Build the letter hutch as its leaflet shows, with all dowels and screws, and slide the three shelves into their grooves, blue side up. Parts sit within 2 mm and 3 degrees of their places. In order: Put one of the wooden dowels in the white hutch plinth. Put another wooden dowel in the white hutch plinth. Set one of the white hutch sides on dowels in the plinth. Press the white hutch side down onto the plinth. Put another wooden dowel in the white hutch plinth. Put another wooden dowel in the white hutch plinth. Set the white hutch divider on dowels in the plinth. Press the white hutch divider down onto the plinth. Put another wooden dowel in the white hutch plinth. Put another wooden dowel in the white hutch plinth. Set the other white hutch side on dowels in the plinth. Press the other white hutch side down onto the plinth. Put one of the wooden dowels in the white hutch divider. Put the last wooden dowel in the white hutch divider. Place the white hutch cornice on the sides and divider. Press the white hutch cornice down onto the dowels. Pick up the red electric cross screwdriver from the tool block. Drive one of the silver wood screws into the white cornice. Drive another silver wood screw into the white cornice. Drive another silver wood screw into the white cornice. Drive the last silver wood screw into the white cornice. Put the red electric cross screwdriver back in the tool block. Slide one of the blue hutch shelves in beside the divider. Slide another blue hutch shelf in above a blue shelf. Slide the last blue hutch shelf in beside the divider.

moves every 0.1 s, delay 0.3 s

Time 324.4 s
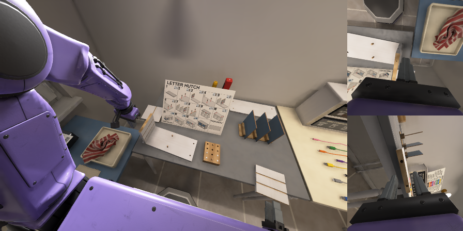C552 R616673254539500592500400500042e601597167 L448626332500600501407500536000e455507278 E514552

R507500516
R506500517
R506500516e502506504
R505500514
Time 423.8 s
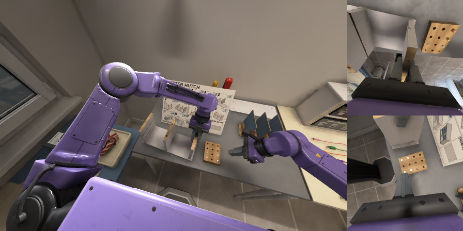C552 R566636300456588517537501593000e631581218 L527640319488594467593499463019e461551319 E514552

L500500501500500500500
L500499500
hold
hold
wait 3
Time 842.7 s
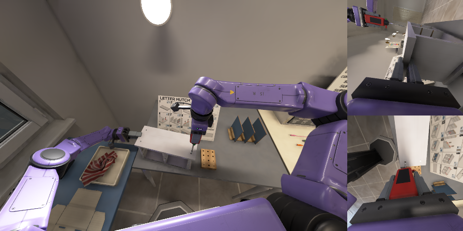C548 R521606316500600500515500599046e603552299 L451650345600499492501600500016e398596284 E490548

R500501500
R500501500
hold
R500501500
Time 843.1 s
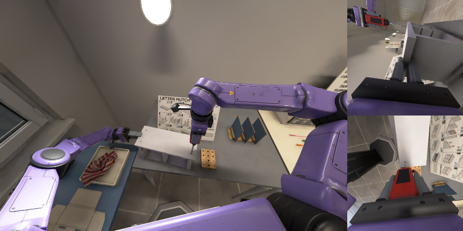C548 R521606316500600500515500599046e603552299 L451650345600499492501600500016e398596284 E490548

hold
R500501500
R500501501
hold
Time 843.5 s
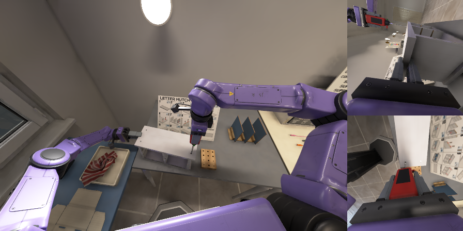C548 R521607316500600500515500599046e603552299 L451650345600499492501600500016e398596284 E490548

R500501500
R499501500
hold
R500501500
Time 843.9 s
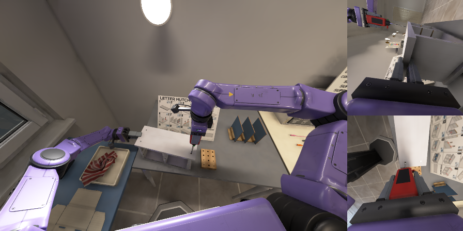C548 R521608316500600500515500599046e603553299 L451650345600499492501600500016e398596284 E490548

R500501500
R500501500
hold
R500501500
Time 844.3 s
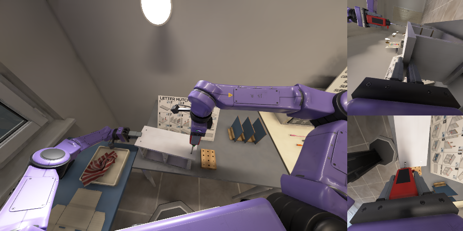C548 R521608316500600500515500599046e603553299 L451650345600499492501600500016e398596284 E490548

R500501500
R500501500
R500501500
hold
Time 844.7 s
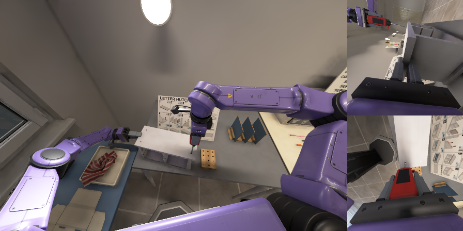C548 R521609316500600500515500599046e603553299 L451650345600499492501600500016e398596284 E490548

R500499500 L500499500
hold
hold
hold
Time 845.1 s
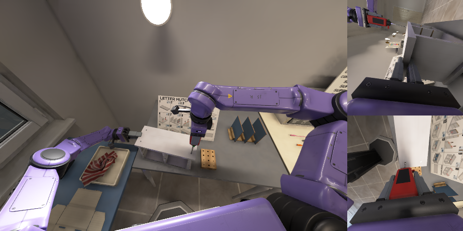C548 R521609316501600500515500599046e603553299 L451650345600499492501600500016e398597284 E490548

hold
R500498500
hold
R500499500
hold
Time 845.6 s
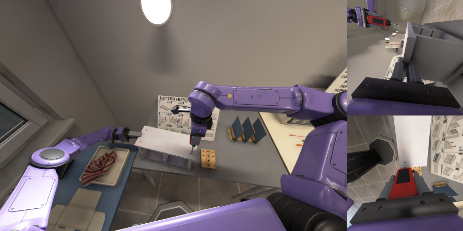C548 R521609316500600500515500599046e603553299 L451650345600500493500600500016e398596284 E490548

R500501499
hold
hold
hold
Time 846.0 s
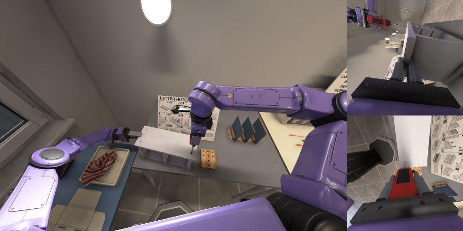C548 R521609316500600499515501599046e603553299 L451650345600500493500600500016e398596284 E490548

hold
R500500500
hold
hold
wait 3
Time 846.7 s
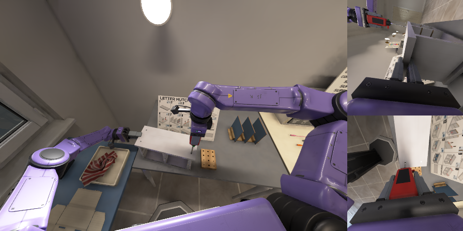C548 R521609316500600500515500599046e603553299 L451650345600500493500600500016e398596284 E490548

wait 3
R500498499 L500497500
R500497499
R500495499
R500494499
hold
L500498499
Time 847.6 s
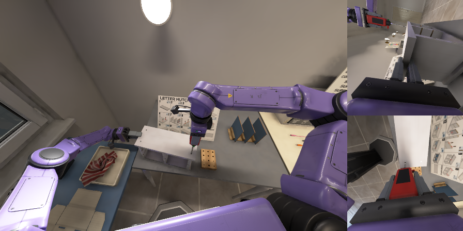C548 R521609316501600499515501599046e603553299 L451649344600500492500600500016e398596284 E490548

L500498499
hold
hold
hold
hold
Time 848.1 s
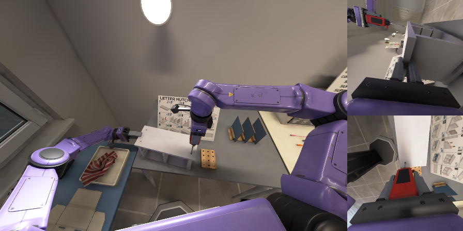C548 R521608316501600500515500599046e603552299 L451649344600500492500600500016e398596284 E490548

hold
hold
hold
hold
hold
R501499498
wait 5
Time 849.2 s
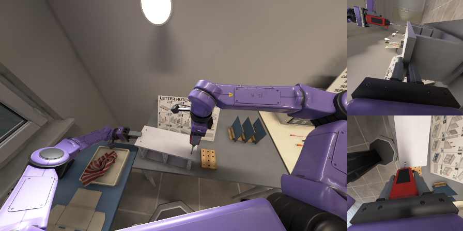C548 R521608316501600500515500599046e603552299 L451649344600500492500600500016e398596284 E490548

hold
hold
hold
hold
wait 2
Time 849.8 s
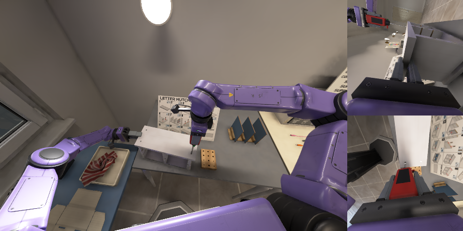C548 R521608316501600500515500599046e603552299 L451649344600500492500600500016e398596284 E490548

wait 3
R501499499500500501500
hold
R503499498501500502500
hold
